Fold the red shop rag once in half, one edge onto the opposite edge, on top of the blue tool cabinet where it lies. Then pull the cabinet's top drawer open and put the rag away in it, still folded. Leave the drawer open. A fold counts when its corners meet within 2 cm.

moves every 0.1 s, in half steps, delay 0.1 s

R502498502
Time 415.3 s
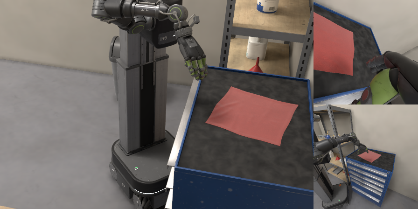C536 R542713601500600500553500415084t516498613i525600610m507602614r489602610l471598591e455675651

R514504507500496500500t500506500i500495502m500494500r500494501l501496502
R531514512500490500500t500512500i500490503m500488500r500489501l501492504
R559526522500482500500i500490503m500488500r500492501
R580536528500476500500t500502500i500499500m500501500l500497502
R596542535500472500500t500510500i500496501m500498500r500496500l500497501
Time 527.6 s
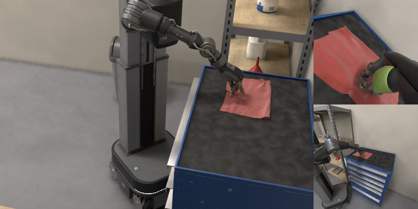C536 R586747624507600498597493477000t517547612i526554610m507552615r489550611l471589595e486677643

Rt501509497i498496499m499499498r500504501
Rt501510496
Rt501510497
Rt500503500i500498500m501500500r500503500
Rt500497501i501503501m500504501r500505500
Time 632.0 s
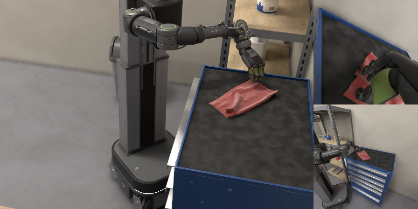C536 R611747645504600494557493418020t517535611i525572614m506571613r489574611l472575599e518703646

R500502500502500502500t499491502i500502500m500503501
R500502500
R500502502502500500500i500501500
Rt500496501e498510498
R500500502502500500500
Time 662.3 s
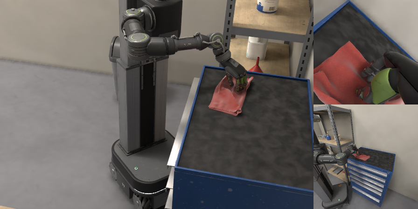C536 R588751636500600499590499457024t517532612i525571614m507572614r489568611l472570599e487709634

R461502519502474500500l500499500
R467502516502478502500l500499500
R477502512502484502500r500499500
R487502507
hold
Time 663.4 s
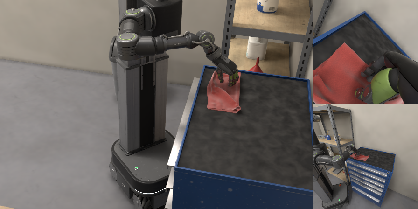C536 R581747640499600500596501472026t517529613i524571614m507572614r489569611l472571599e480708634

R511474551503496516500r500505500
R514486565506494523500
R515498569506494524500
R514502559504494522500
R511512541503496514500
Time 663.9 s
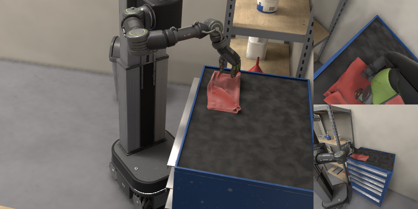C536 R584744653482598504596518477028t517528613i524570614m507573614r489574611l472573599e492703635

R506522523
R506528506
R508526501
R514516497e514512503
R518506499e514512503
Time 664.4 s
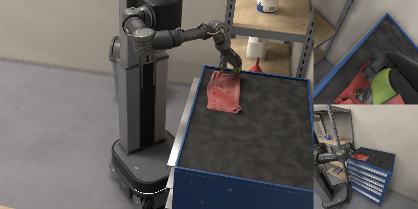C536 R586750655480598505595521477028t517528613i524571614m507573614r489574611l472574599e495704635

R520500497
R520498497t500499501
R520498497
R520498497
R520498497
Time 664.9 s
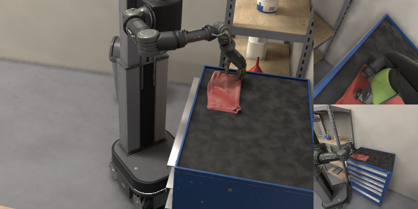C536 R591750654480598505595521477029t516527613i524571614m507573614r489574611l472574599e500705637

R520500497
R520500497
R518500497
R512498499
hold
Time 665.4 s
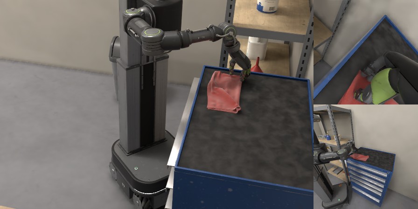C536 R595750653480598505595521477029t516527614i524571614m507573614r489574611l472574599e504705638

hold
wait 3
R500500500
hold
hold
R498500502
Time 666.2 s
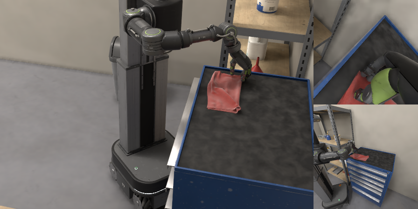C536 R595750653480598505595521477029t516527614i524571614m507573614r489574611l472574599e504705638

hold
hold
hold
R502482502t500496500i500507500m500505500r500505500l500506499
R500468502t500491500i501511500m500510500r500509500l500509498
R496462504498504498500l500509498
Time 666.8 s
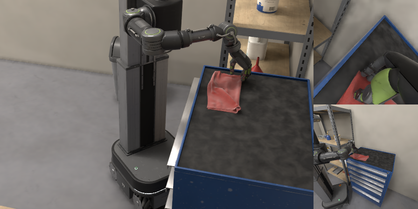C536 R595747653480598505595520477036t516524614i524575614m507577614r489578612l472577598e503703638

R490472505498510498500
R488482505496518494500i500503500m500502500e482496495
R486490505495526490500
R481496507493532487500
R479498507493534487500
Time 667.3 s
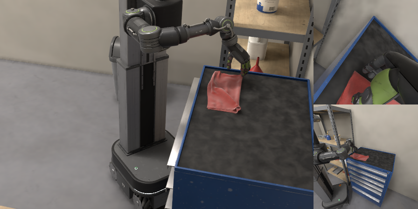C536 R592743654487599504591513461048t516518614i525582614m507582614r489583611l472582597e499701637

R477502506493534487500
R477502508493534487500
R477502508491534489500e490496497
R479500509493534489500
R481502507493532489500
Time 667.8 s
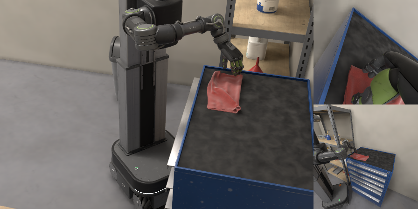C536 R587743655498600500577501436048t516518614i525582614m507582614r489583611l472582597e496699636

R486504505495528490500
R488510505494520494500
R492512505496512496500
R496518504
R498522504
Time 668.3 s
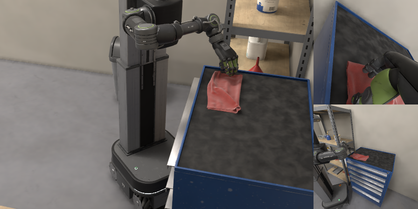C536 R584746656504600496566494425048t516518614i525582614m507582614r489583611l472582597e497699637

R500518502
hold
hold
hold
R496502502500496500500
R492506501498494500500
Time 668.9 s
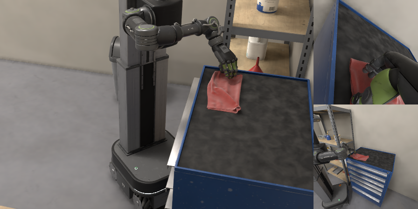C536 R584748656504600496566495425048t516518614i525582614m507582614r489583611l472582597e496699636

R492510501498494500500
R494512502
R498512502502498500500e496512498
R500512502e498514498
R502508502
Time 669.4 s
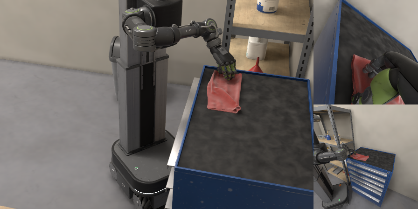C536 R583751656504600496569494428048t516518613i525582614m507582614r489583611l472582597e495701636

hold
hold
R504506500500496502500t500494500i500505499m500505500r500505500l499505498
R506506498500490502500t501490500i500508499m500508500r500508500l500506498
R508506499500486502500t501489500
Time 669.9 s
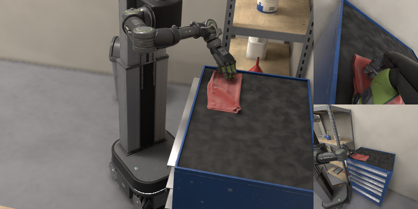C536 R583751656503600497571496430053t516516613i525584613m507586614r489586612l472584597e494702636

R508506499500486500500t501489499l499506498
R508506501500488500500t500491499
R506504500500490500500t500493500
R504504500
hold
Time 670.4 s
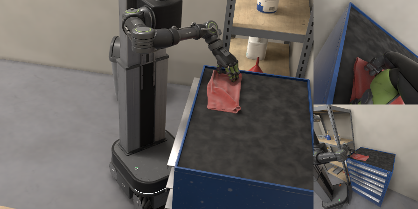C536 R585751655503600498577497437069t516505613i525590613m507590614r489590611l471589595e493702635

Rt501500500
Rt500506500i500498500m500498500r500496500l501497501
Rt500514500i500494501m500496500r500494500l501495502
Rt501522499i499491501m500494500
Rt501519499r500496500l500496501
Rt501512499i500494500m500495500r500495500l500495501
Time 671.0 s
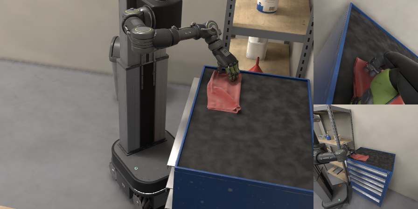C536 R585751656503600498577497437052t516517613i525583614m507586614r489585611l472585597e493702635

Ri500495500m500494500r500492500l500493502
Rt500501500r500492500l500494502
Rt500498500i500499500l500495501
Rm500498500r500496500l500496501
Rt500496501r500497500
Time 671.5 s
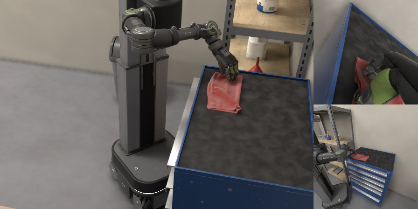C536 R585751655503600498577496437039t517524612i524577614m507579614r489576612l472576599e493702635

R502504502502500504500
R502504502504500506500t500496501
hold
R500504502l500499500
hold
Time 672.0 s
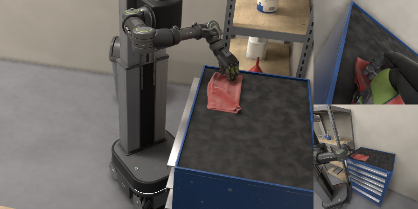C536 R585751655500600499577499437041t517521613i524578614m507579614r489574611l472574599e494702636

hold
Rt500497500i500501500r500501500l500501500
Rt500491501i501508500m500507501r500509501l500508499
Rt500483501i501517498m500516501r500521501l500515496
Rt500479500i500520496m500522500r500523499l499521492
Rt500482499m500521499r500519497
Rt500486498m500517498
Rt500495499m500511498
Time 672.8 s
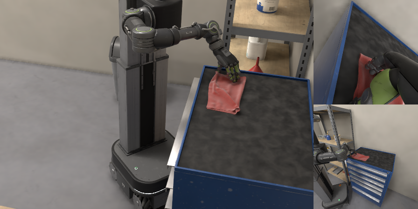C536 R585752656500600499577499437082t516500613i525595611m507600614r489596612l471593593e494702636

Rt500500501
Rt500502501m499503500
Rm499500501
Rt500502500m499497501
Rm500495501
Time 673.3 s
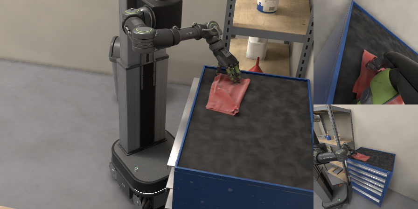C536 R585752655500600499577499437084t516498613i524596611m506608613r489598611l471595592e494702636

R500500500m500494501
Rm500495501
Rt499501500m500495501
hold
Rt499500500m500496500
Rt500499500
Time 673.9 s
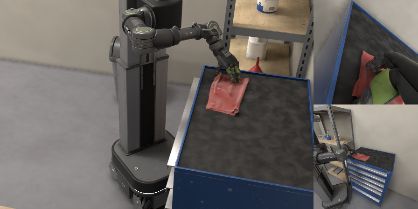C536 R585752655501600499577499437084t516498613i524597611m507601614r489598611l471596592e494702635

hold
Rm501497501
hold
Rt500501500i501498501m501495501r500501500l500498501
R500490502t500507500i500494501m500491500r500495500l501496502
R500472502t500512500m500488500r500490500
R498458502502498500500t500512500i500497501m500490500r500495500l500496502
R494456502t500504500m500495500r500497500l500496502e488488499
R480466499500490500500t500504500r500498500e472496496
R464478496500480500500i500497501m500499500e448504492
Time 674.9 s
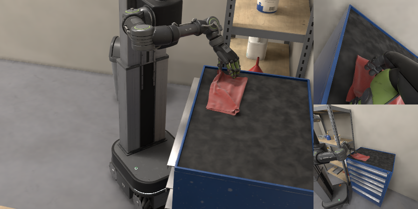C536 R584745655500600500578500437065t516509613i525592612m507589614r489591612l471589595e491699635

R449488490500472500500t500502500i500499500r500496500l500497501e424510491
R438494492500468502500t501516499i500493501m500495500r500495500l500496501
R444496492500472502500t500501500i500498500m500499500r500501500l500501500
R458498495500478500500t501509499i500497501m500497500r500502500l500502499
R478498498500488500500t500493500i500501500m500502500
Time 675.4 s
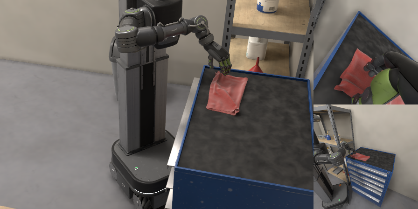C536 R572742653500600500590500457053t516518613i525587613m507586614r489587612l472586596e474701635

R492498501500494500500
Rl500499501
hold
hold
R510504507500498500500t500505500i500498500m500496500r500497500l500501500
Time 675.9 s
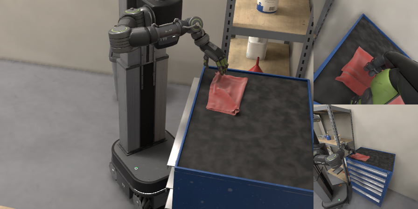C536 R570742653501600500592499460060t516512613i525588613m507588614r489589612l471587596e472702635

R519508511498496498500t500511500i500493501m500490500r500492500l500497501
R525512516498496496500t500512500i500491501m500488500r500489500l501492502
R525512518498496496500t500509500m500495500r500490500l501490503
R525510518498494496500t500503500i500496500m500495500r500496500l500495501
R525510518498494496500t500502500i500495500r500497500l500497501
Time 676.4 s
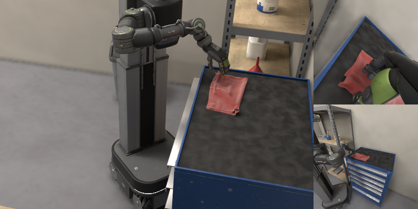C536 R574744656503600499593497463039t516523613i525579614m507578614r489578612l472578598e477702634

R523512516498496496500t500507498l500499500
R521514513498496496500t500501500l500501500e516514497
R515518509l500499500
R510520507t500498501
R504524504l500499500
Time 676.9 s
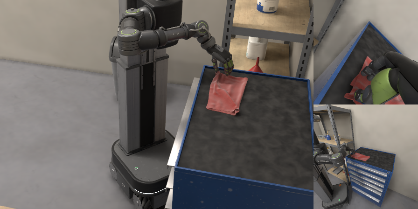C536 R579748658506600498594494467033t516525613i525573614m507575614r489576612l472577598e481704634

R502522502500500502500
R500516502l500499500
hold
R502504502
hold
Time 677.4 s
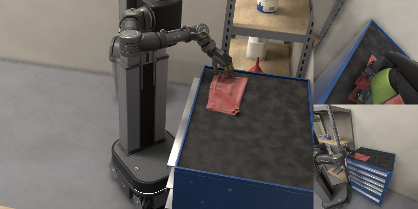C536 R579751659505600498594495467032t516526613i525573614m507575614r489576612l472575598e481705634

hold
hold
R504504500t500505500i500494500m500495500r500494500l500501500
R506504498500500498500
R508504499t500506500m500495500r500494500
R508504499t500506500i500497500m500495500r500494500
